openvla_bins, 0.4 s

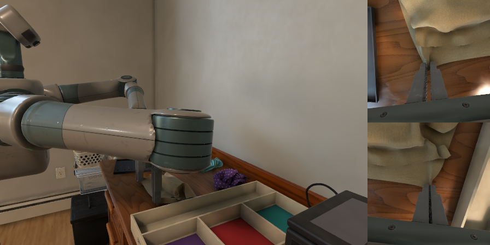R -94 261 730, -2 98 17, 50 16 -85, 2. L -185 231 891, -3 98 18, 48 17 -86, 8. Base. Camera 423, 2 -98 -18

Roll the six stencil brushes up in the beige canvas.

110 126 117 126 103 129 6 111 125 117 123 149 136 9 128 128 128
